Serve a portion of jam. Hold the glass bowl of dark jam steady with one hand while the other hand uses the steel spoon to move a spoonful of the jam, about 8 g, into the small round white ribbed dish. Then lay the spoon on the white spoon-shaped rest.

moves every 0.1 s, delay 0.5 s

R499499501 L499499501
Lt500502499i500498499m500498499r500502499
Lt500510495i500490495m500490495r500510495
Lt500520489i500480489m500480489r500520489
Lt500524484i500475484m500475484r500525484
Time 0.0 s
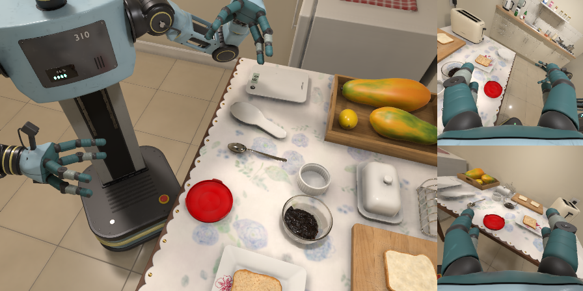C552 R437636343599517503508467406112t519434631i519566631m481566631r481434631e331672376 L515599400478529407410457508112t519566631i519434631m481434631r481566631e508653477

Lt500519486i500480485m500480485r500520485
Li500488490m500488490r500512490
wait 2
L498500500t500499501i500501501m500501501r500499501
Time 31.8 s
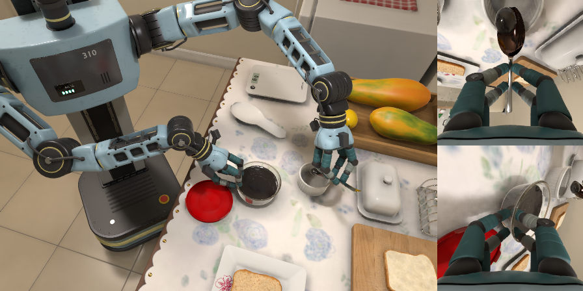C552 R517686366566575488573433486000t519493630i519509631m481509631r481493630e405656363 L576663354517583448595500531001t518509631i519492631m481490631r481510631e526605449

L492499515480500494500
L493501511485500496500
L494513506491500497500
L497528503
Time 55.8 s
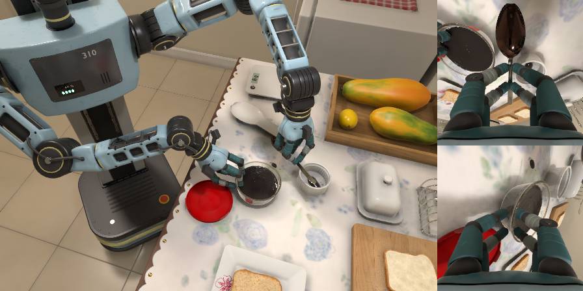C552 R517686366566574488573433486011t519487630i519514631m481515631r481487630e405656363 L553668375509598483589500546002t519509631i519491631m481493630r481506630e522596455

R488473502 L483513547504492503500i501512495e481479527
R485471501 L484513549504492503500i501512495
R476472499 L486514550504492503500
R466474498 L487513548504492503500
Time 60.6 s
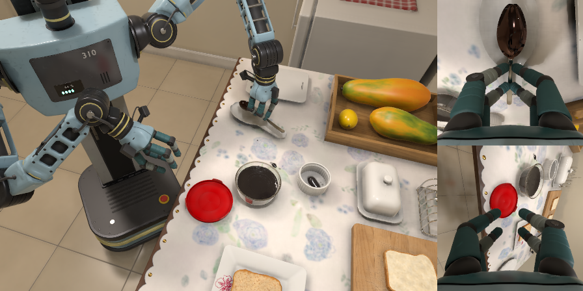C552 R472659362566574488573433486027t519478631i519521631m481521631r481478631e377661344 L539683426504600496569500573002t518509631i519491631m481493630r481506630e507590488

hold
Lt500498499i500505498m500502499r500498499
Lt500499500i500502500m500501500r500499500
Lt500501500i500499500m500499500r500501500
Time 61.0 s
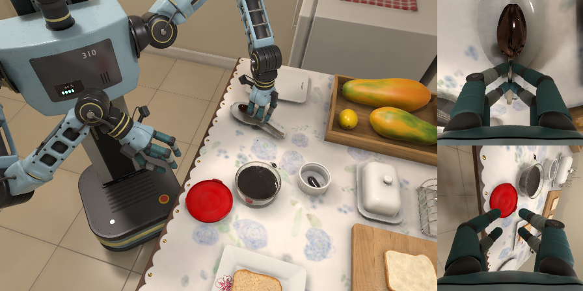C552 R472659362566574488573433486027t519478631i519521631m481521631r481478631e377661344 L539687426504600496567500574002t518509631i519491631m481493630r481506630e509591487

Lt500503500i500497500m500497500r500503500
L499499500t500505500i500495500m500495500r500505500
Lt500506499i500493499m500493500r500507500
Lt500504500m500494501r500507501
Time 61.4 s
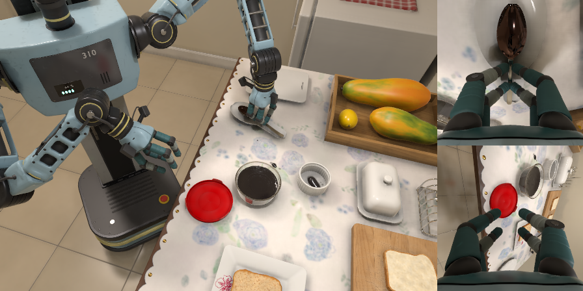C552 R472659362566574488573433486027t519478631i519521631m481521631r481478631e377661344 L539688426504600496567500574002t518509631i519491631m481493630r481506630e509592487

Lm500495501
Li500499500
hold
hold
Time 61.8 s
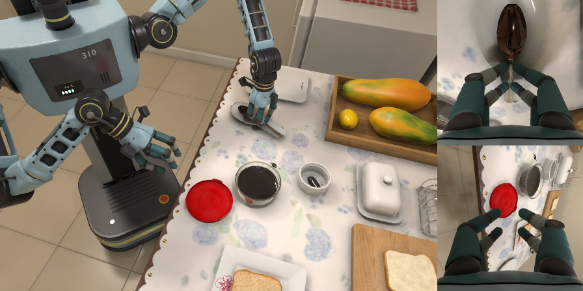C552 R472659362566574488573433486027t519478631i519521631m481521631r481478631e377661344 L539688426504600496567500574008t518513631i519489632m481491630r481509630e509592487

hold
hold
hold
L499497500r500501500
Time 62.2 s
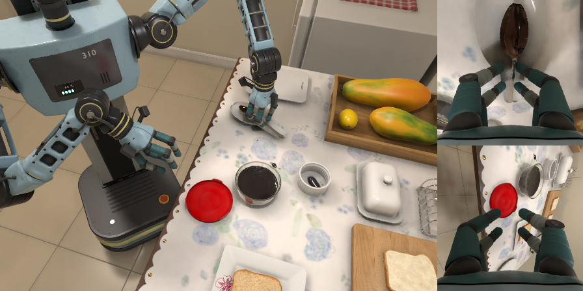C552 R472659362566574488573433486027t519478631i519521631m481521631r481478631e377661344 L539688426504600496567500574018t518517631i519483631m481485631r481515631e509592487

L499494500t500506500i500494500m500494500r500507500
L499486499t500518500i500482500m500482500r500519500
L498479496t500529500i500471500m500471500r500529500
L498471492t500535500i500464500m500463500r500536500
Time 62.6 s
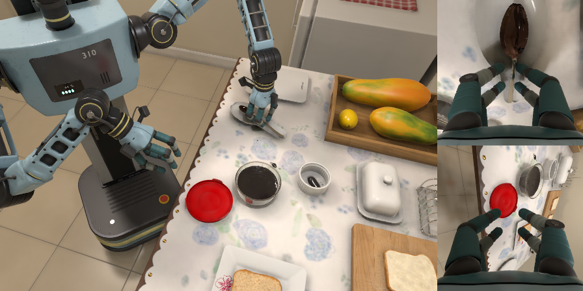C552 R472659362566574488573433486027t519478631i519521631m481521631r481478631e377661344 L539688426504600496567500574017t518517631i519483631m481484631r481516631e509592487

L498467486499501500500t500535498i500460497m500460497r500540497
L497469478498503499500t500538489i500459489m500459489r500541489
L495475470496506498500
L494484463494509496500
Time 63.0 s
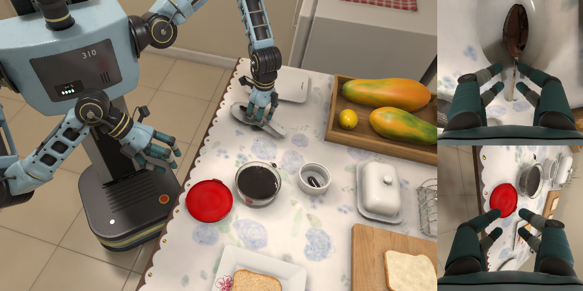C552 R472659362566574488573433486027t519478631i519521631m481521631r481478631e377661344 L539687426504600496567500574023t518520631i519481631m481482631r481519631e509591487

L493491458493511495500
L492495455492511495500m500497498
L492496453491512495500
L492496453491512495500
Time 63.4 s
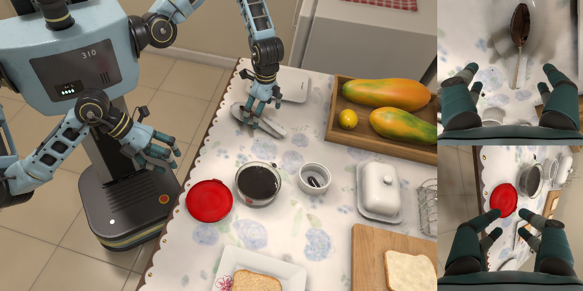C552 R472659362566574488573433486027t519478631i519521631m481521631r481478631e377661344 L539677422505600495568500574112t518566629i519435630m481435630r481565630e507590488

L491497453491512494500e522533487
L491497453491512494500
L491497453490512494500e521543482
L493497454490512494500e515521478
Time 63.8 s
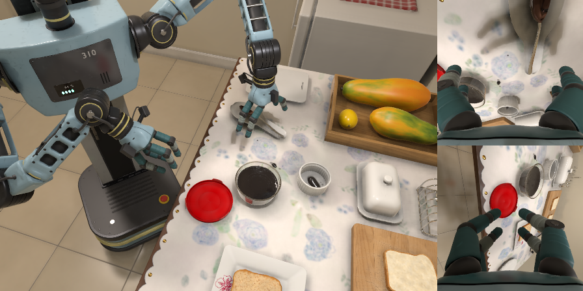C552 R472659362566574488573433486027t519478631i519521631m481521631r481478631e377661344 L537673408509599489575501566112t518582621i519419622m481419622r481581621e512594485

L494497455490512494500e508493472
L493497455491512495500e504476467
L491496455491512495500e502475466
L492497463492510496500
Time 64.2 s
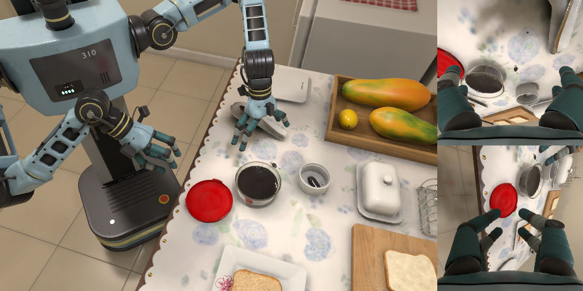C552 R472659362566574488573433486027t519478631i519521631m481521631r481478631e377660344 L534672393512597478584502555112t518582621i519418621m481418621r481582621e519604479

L494498473494508497500
L496498484
hold
hold
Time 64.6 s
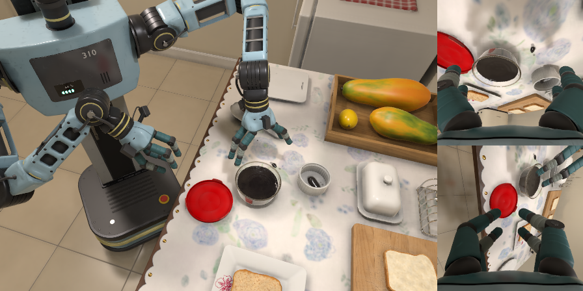C552 R472659362566574488573433486027t519478631i519521631m481521631r481478631e377661344 L533671378515593467590501543112t518582621i519418621m481418621r481582621e523605471

L498500500
hold
hold
L499507499
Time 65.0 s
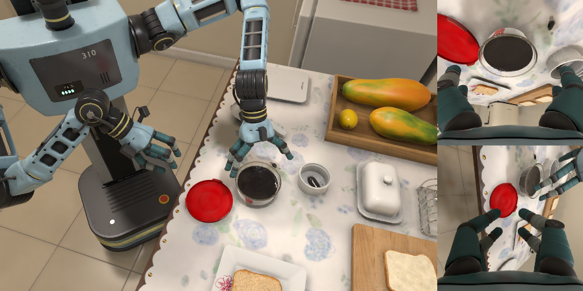C552 R472659362566574488573433486027t519478631i519521631m481521631r481478631e377661344 L531670367514591460594500534112t518582621i519418621m481418621r481582621e523600463

L499516496
L500527494
L500533493
L499532495
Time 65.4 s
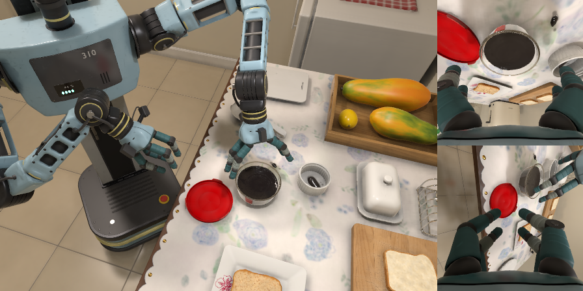C552 R472659362566574488573433486027t519478631i519521631m481521631r481478631e377661344 L531670366514590459594500533112t518582621i519418621m481418621r481582621e523600463

L499526497
L499519499
L499513500
L499507500
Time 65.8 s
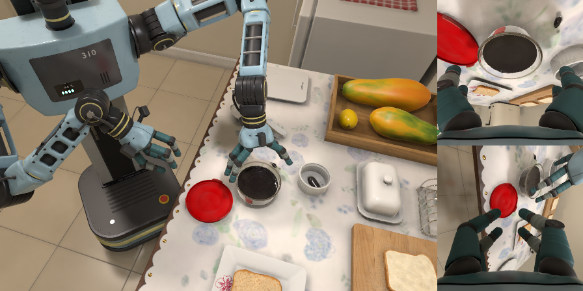C552 R472659362566574488573433486027t519478631i519521631m481521631r481478631e377661344 L531675365514590459594500533112t518582621i519418621m481418621r481582621e523599460

hold
hold
Lt500495504i500504503m500505504r500495504
hold
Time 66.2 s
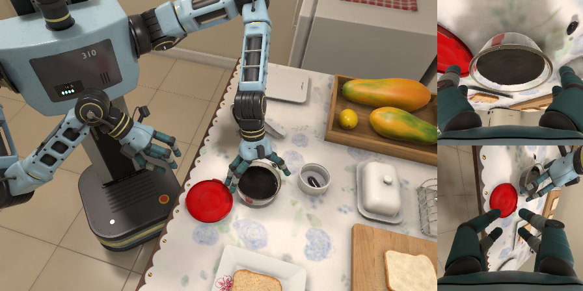C552 R472659362566574488573433486027t519478631i519521631m481521631r481478631e377661344 L531684364514590459594500533112t518582621i519418621m481418621r481582621e524600454

Lr500495504
Lt500494504i500506504m500506504r500494504
Lt500493504i500506504m500507504r500494504
Lt500496503i500506504m500507504r500494504
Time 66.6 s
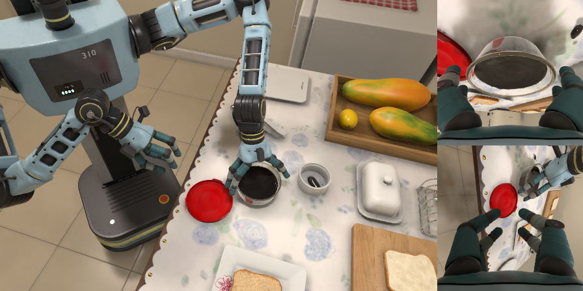C552 R472659362566574488573433486027t519478631i519521631m481521631r481478631e377661344 L531686364514590459594500533112t518582621i519418621m481418621r481582621e524600454

Lt500499500i500506504m500506504r500494504
L498500500i500501500m500505503r500494503
Li500501500m500506503r500498501
Lt500493504i500510504m500508503r500490504
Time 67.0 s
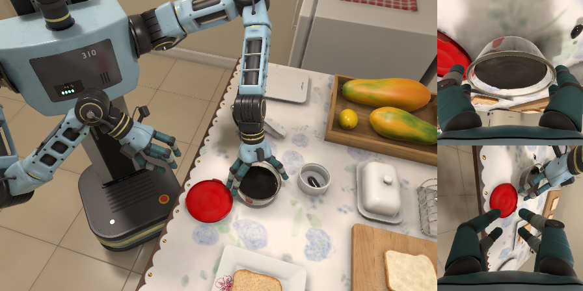C552 R472659362566574488573433486027t519478631i519521631m481521631r481478631e377661344 L531686364514590459594500533112t518576625i519423624m481424625r481576625e524600454

Lt500484507i500524508m500521506r500475507
L499498500t500475508i500537509m500535507r500461508
L499495500t500473507i500539507m500539506r500458507
L499491499t500475507
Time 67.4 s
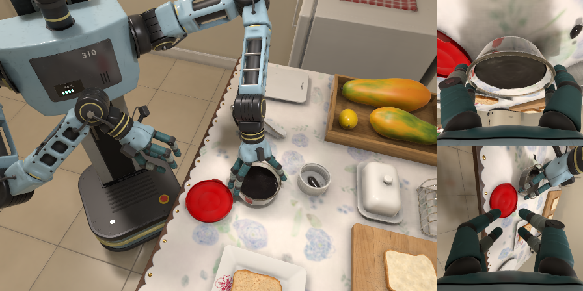C552 R472659362566574488573433486027t519478631i519521631m481521631r481478631e377661344 L531686364514590459594500533112t518575626i519427628m481430629r481571629e524600454

L499486500i500539507m500540506r500459506
L498481500
R498499501 L498480501
L498482501
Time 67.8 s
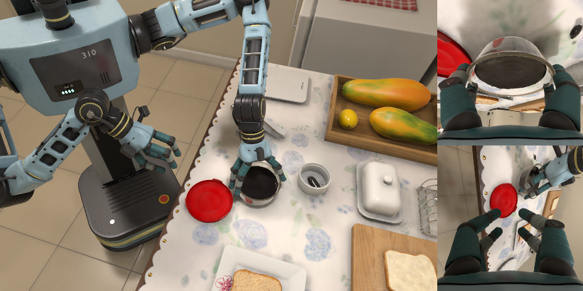C552 R472659363566574488573433486027t519478631i519521631m481521631r481478631e377661344 L531686364514590459594500533112t519572628i519430629m481432630r481569629e524600454

L499486501
L498490501
hold
hold
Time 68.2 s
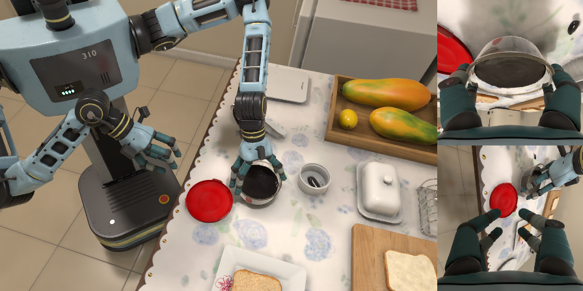C552 R472659362566574488573433486027t519478631i519521631m481521631r481478631e377661344 L531683363514590459594500533112t519570628i519430629m481432630r481568630e524600455

hold
hold
hold
hold
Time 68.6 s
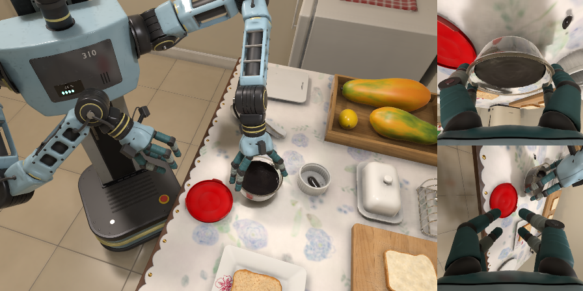C552 R472659362566574488573433486027t519478631i519521631m481521631r481478631e377661344 L531679363514590459594500533112t519570628i519430629m481432630r481568630e523599457

hold
hold
L502498497
L507498493
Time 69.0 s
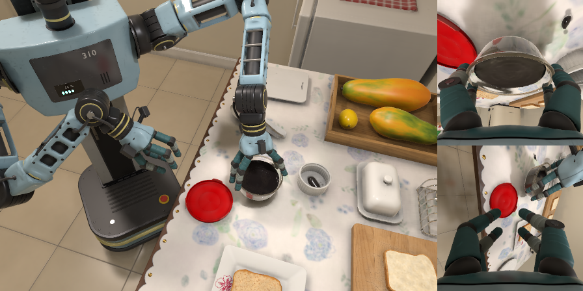C552 R472659362566574488573433486027t519478631i519521631m481521631r481478631e377661344 L531678364514590459594500533112t519570628i519430629m481432630r481568630e523599457

L514498487
L521498482
L527497476
L531497472
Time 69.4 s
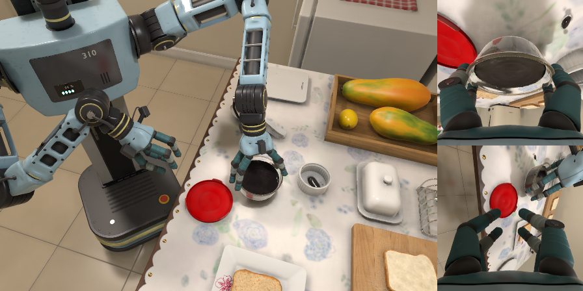C552 R472659362566574488573433486027t519478631i519521631m481521631r481478631e377661344 L531678364514590459594500533112t519570628i519430629m481432630r481568630e523599457

L533497470499500499500t499478506i501539507m501539506r501459506
L534497469
L534497469i501539507m501540506r501459506
L534497469
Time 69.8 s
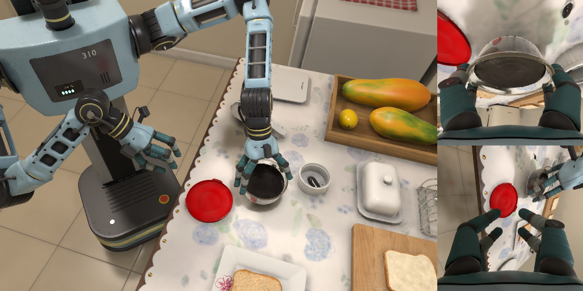C552 R472659362566574488573433486027t519478631i519521631m481521631r481478631e377661344 L534679361514590459594500533112t519570628i519430629m481432630r481568630e523598453

L531499472i501539507m501540506r501460506
L527503476t499478506i501539507m501539506r501460506
L519508482i501539507m501540506r501460506e495515470
L512512489i501539507m501540506r501460506e493507473
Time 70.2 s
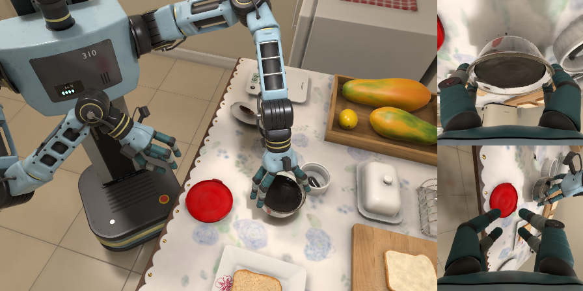C552 R472659362566574488573433486027t519478631i519521631m481521631r481478631e377661344 L546679350514590460594501533112t519570628i519431629m481432630r481568630e523600442

L506513494i501539507m501540506r501460506e492502478
L502512498i501539507m501540506r501459506e493499483
L500508501i501539507m501540506r501459506e496500489
L499506501t499484505i501529507m501530506r501470506e497501492
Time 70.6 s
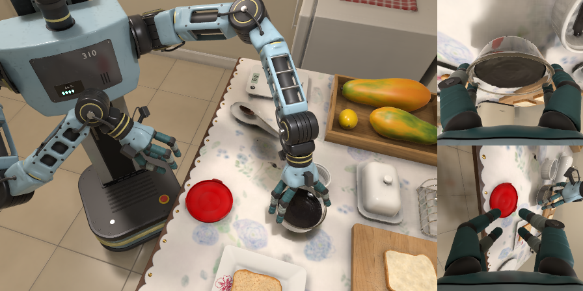C552 R472659362566574488573433486027t519478631i519521631m481521631r481478631e377661344 L557680340514590459594501533112t519569628i519431629m481432630r481568630e522605431

Lt500495502i500510503m500510503r500490503
L499501501t500501499i500499499m500499499r500501499
Lt500503498i500497498m500497498r500503498
Lt500504497i500496497m500496497r500504497
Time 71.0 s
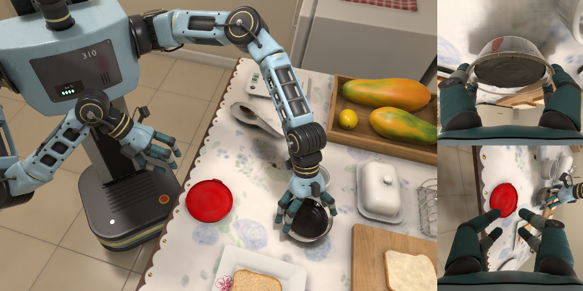C552 R472659362566574488573433486027t519478631i519521631m481521631r481478631e377661344 L560685337514590459594501533112t519569628i519431629m481432630r481568630e520607424

Lt500512493i500490494m500487491r500513491
Lt500512493i500489493m500486491r500512492
Lt500506497i500492495m500491494r500508495
Li500497498m500497498
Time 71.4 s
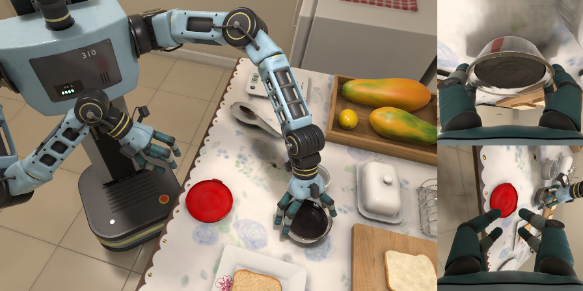C552 R472659362566574488573433486027t519478631i519521631m481521631r481478631e377661344 L560686337515590458594500533112t519571628i519429628m481431630r481569629e519606422

hold
hold
hold
Li500501501
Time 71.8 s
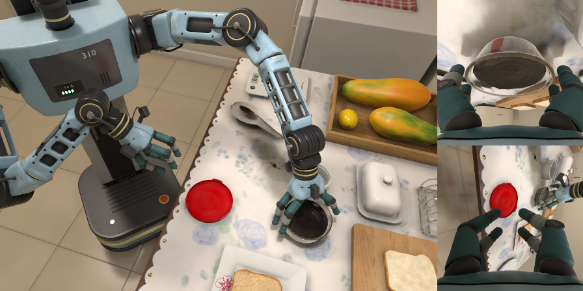C552 R472659362566574488573433486027t519478631i519521631m481521631r481478631e377661344 L560686337515590459594500533112t519581621i519421623m481421623r481579623e519606422

hold
hold
L498494501
L498489501
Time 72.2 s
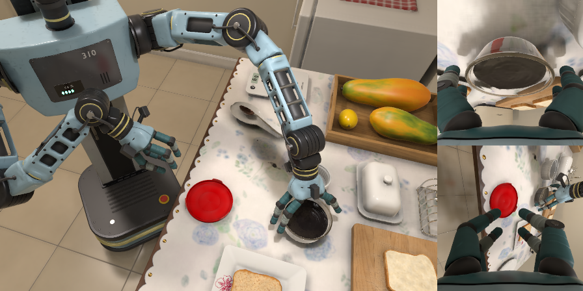C552 R472659362566574488573433486027t519478631i519521631m481521631r481478631e377661344 L560686337514590459594500533112t519582621i519417621m481417621r481582621e519606422

L498479502
L498471503
L496465505499500500500
L494463509498500499500
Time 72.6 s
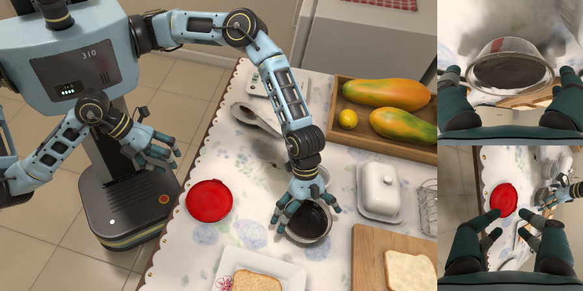C552 R472659362566574488573433486027t519478631i519521631m481521631r481478631e377661344 L560686337514590459594500533112t519582621i519418621m481417621r481582621e519606422

L489463516496500498500
L484464524494500498500
L479466530492500497500
L476468534491500497500
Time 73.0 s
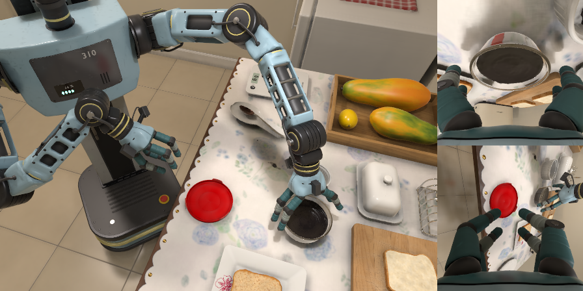C552 R472659362566574488573433486027t519478631i519521631m481521631r481478631e377661344 L560683337515590459594500533112t519582621i519418621m481417621r481582621e519603424

L475470534491500497500
L476472533491500498500
L480477526493500498500
L484484520495500499500e494493529
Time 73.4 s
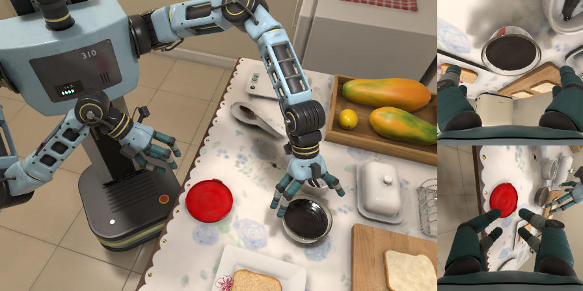C552 R472659362566574488573433486027t519478631i519521631m481521631r481478631e377661344 L558669341516588455594500534112t519582621i519418621m481417621r481582621e519595432

L490491511
hold
hold
hold
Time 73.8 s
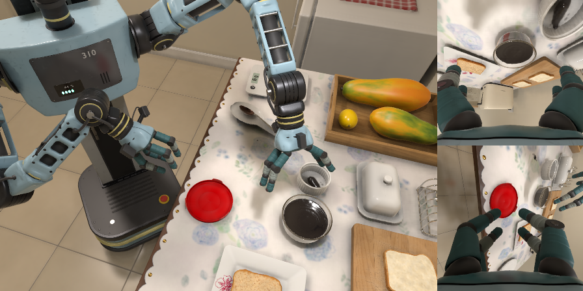C552 R472659362566574488573433486027t519478631i519521631m481521631r481478631e377661344 L551659352520582446594500534112t519582621i519418621m481417621r481582621e516585449

hold
hold
hold
hold
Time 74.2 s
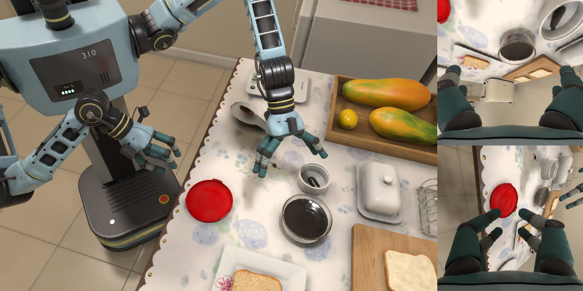C552 R472659362566574488573433486027t519478631i519521631m481521631r481478631e377661344 L547655357521579442594500534112t519582621i519418621m481417621r481582621e515583456

L499499501
hold
hold
hold
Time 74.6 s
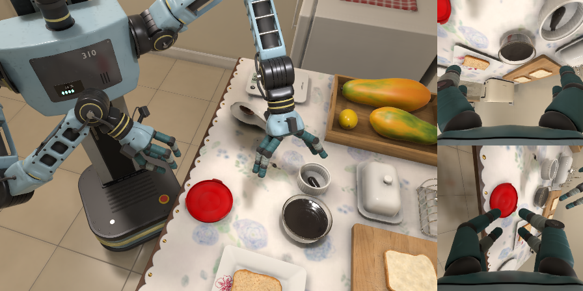C552 R472659362566574488573433486027t519478631i519521631m481521631r481478631e377661344 L547655357520579443594500534112t519582621i519418621m481417621r481582621e515583457

hold
hold
hold
hold
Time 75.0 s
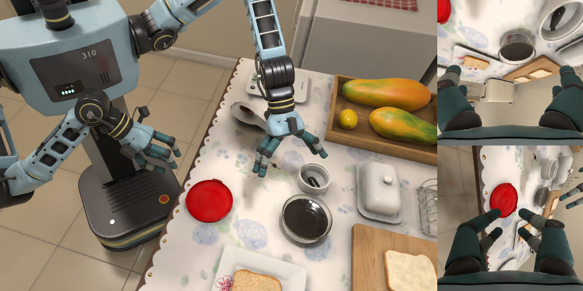C552 R472659362566574488573433486027t519478631i519521631m481521631r481478631e377661344 L547655357520579443594500534112t519582621i519418621m481417621r481582621e515583457

hold
hold
hold
hold
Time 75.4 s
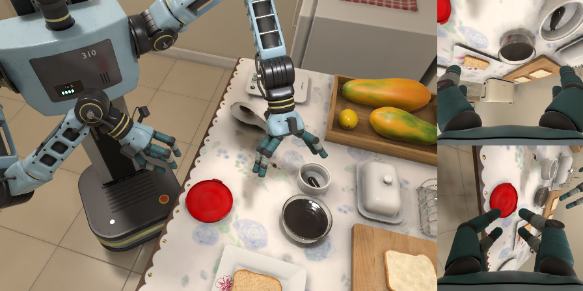C552 R472659362566574488573433486027t519478631i519521631m481521631r481478631e377661344 L547655357520579443594500534112t519582621i519418621m481417621r481582621e515583457

hold
hold
hold
hold
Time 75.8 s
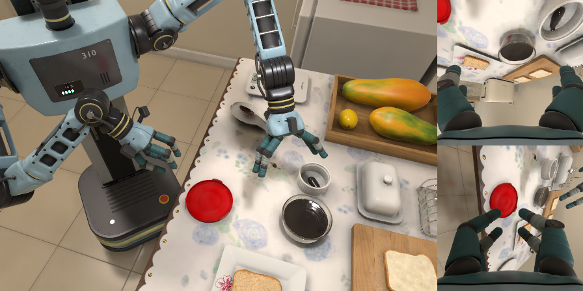C552 R472659362566574488573433486027t519478631i519521631m481521631r481478631e377661344 L547655357520579443594500534112t519582621i519418621m481417621r481582621e515583457

done
